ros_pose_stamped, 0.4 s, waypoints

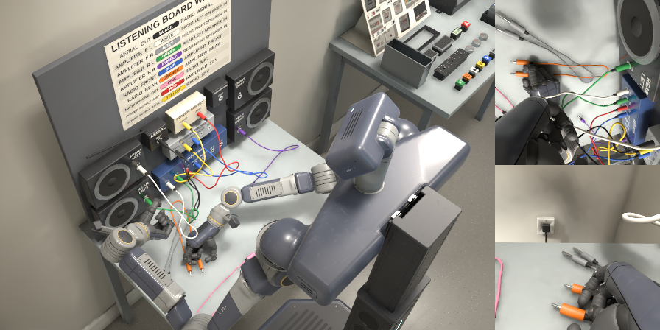R 395 207 0, -39 36 -85, 47 87 15, 13, tips 18 27 106, 17 67 108, 6 43 74, -10 40 66, -21 39 59. L 499 239 255, 35 -94 3, 9 6 99, 12, tips 18 -28 106, 18 -67 108, 7 -44 74, -10 -40 66, -21 -39 59. Base. Camera -272 718 1571, 42 -45 -79, -71 -70 2
right_pose: {position: {x: 0.3946, y: 0.2074, z: 0.0004}, orientation: {x: -0.215, y: -0.937, z: -0.137, w: 0.238}}
right_gripper: {position: 0.0127}
right_thumb: {thumb_x: 0.0175, thumb_y: 0.0272, thumb_z: 0.1063}
right_index: {index_x: 0.0172, index_y: 0.0666, index_z: 0.1081}
right_middle: {middle_x: 0.0060, middle_y: 0.0433, middle_z: 0.0742}
right_ring: {ring_x: -0.0100, ring_y: 0.0404, ring_z: 0.0660}
right_little: {little_x: -0.0214, little_y: 0.0387, little_z: 0.0591}
left_pose: {position: {x: 0.4994, y: 0.2389, z: 0.2546}, orientation: {x: 0.679, y: 0.161, z: 0.090, w: 0.711}}
left_gripper: {position: 0.0124}
left_thumb: {thumb_x: 0.0177, thumb_y: -0.0277, thumb_z: 0.1061}
left_index: {index_x: 0.0177, index_y: -0.0667, index_z: 0.1079}
left_middle: {middle_x: 0.0066, middle_y: -0.0436, middle_z: 0.0741}
left_ring: {ring_x: -0.0096, ring_y: -0.0399, ring_z: 0.0657}
left_little: {little_x: -0.0212, little_y: -0.0388, little_z: 0.0593}
base: {forward: 0.0000, left: 0.0000, turn_left: 0.000}

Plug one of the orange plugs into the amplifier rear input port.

right_pose: {position: {x: 0.3945, y: 0.2076, z: -0.0017}, orientation: {x: -0.215, y: -0.937, z: -0.137, w: 0.238}}
right_gripper: {position: 0.0058}
right_thumb: {thumb_x: 0.0175, thumb_y: 0.0322, thumb_z: 0.1063}
right_index: {index_x: 0.0182, index_y: 0.0616, index_z: 0.1081}
right_middle: {middle_x: 0.0058, middle_y: 0.0433, middle_z: 0.0744}
right_ring: {ring_x: -0.0101, ring_y: 0.0401, ring_z: 0.0662}
right_little: {little_x: -0.0207, little_y: 0.0388, little_z: 0.0588}
left_pose: {position: {x: 0.4997, y: 0.2391, z: 0.2544}, orientation: {x: 0.678, y: 0.162, z: 0.091, w: 0.711}}
left_gripper: {position: 0.0121}
left_thumb: {thumb_x: 0.0176, thumb_y: -0.0281, thumb_z: 0.1060}
left_index: {index_x: 0.0180, index_y: -0.0668, index_z: 0.1071}
left_middle: {middle_x: 0.0067, middle_y: -0.0436, middle_z: 0.0742}
left_ring: {ring_x: -0.0096, ring_y: -0.0398, ring_z: 0.0656}
left_little: {little_x: -0.0210, little_y: -0.0387, little_z: 0.0593}
base: {forward: 0.0001, left: 0.0000, turn_left: 0.000}
